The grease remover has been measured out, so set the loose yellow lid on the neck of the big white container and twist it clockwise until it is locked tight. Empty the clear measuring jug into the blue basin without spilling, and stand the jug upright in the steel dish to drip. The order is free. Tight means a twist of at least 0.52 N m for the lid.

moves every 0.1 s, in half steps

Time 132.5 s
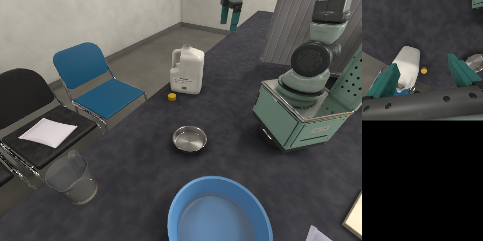C543 R553567477500600500523500403094e603478419

R500500500500500500477
R495500498500502500500
R484500494500506500500
R468502485500512500500
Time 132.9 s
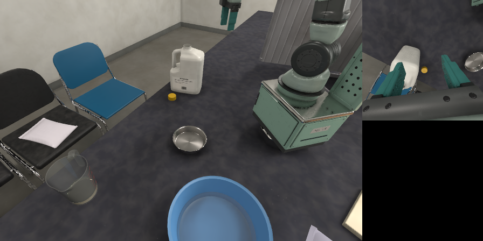C543 R551567476500600500520500402071e602478419

R453504481500518500500
R434508477500524500500
R418512475500530500500
R411514474500534500500
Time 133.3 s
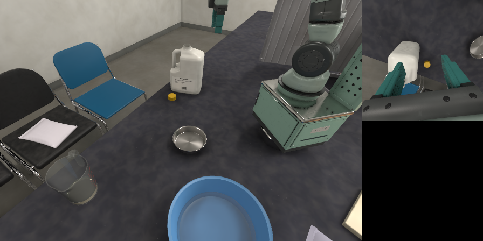C543 R537568471500600500502500400071e596480421

R412518476500534500500
R419520482500534500500
R421526483501534502500
R423534486501536502500
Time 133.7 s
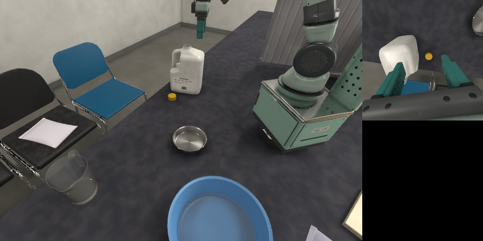C543 R520573467500600500478500403071e585484425

R426540489501534502500
R426550494498534501500
R426558498498534501500
R430566503500534500500
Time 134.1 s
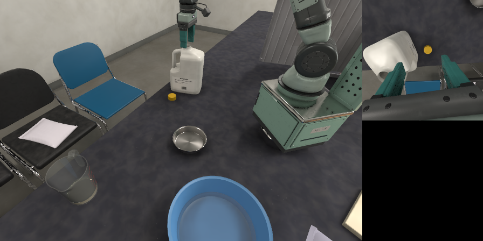C543 R505584466500600499454500411071e572491428

R432572504501534502500
R442572507501532502500
R449576508501534502500
R458580509500530500500
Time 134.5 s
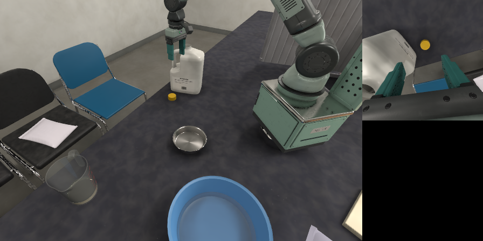C543 R493599467500600500434500425071e558502431

R471584508500524500500
R478588505501520502500
R481592506501518502500
R484594504500514500500
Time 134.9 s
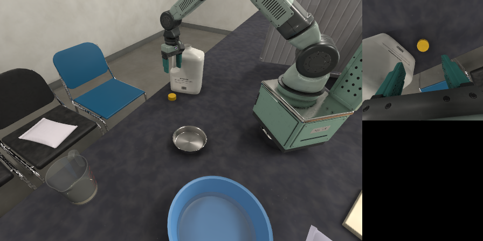C543 R489618468500600500424500435071e549512434

R489594505500512500500
R493586503501510502500
R497578503501510502500
R498562501500508500500
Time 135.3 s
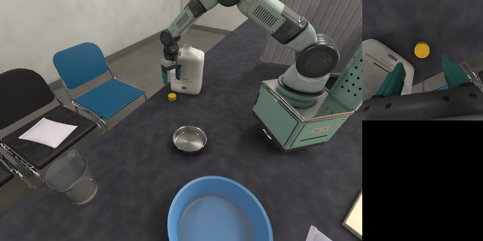C543 R488635469500600500420500441071e542523436

R499544503500506500500
R498524501
hold
R500500500
hold
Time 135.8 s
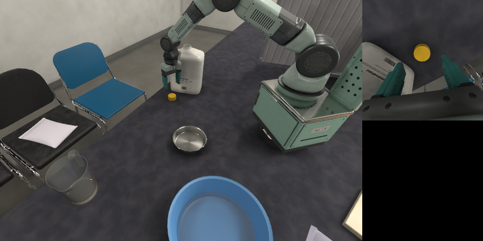C543 R487639469500600500418500442071e540527437

hold
R498504501
R499510503
R500520504
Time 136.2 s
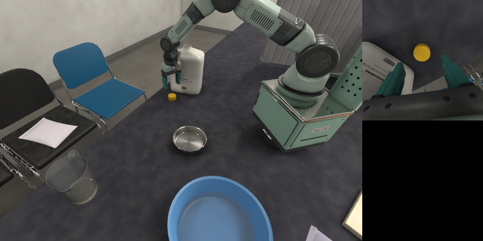C543 R487641469500600500419500442071e540528437

R500530504
R498542505
R499550507
R498556505
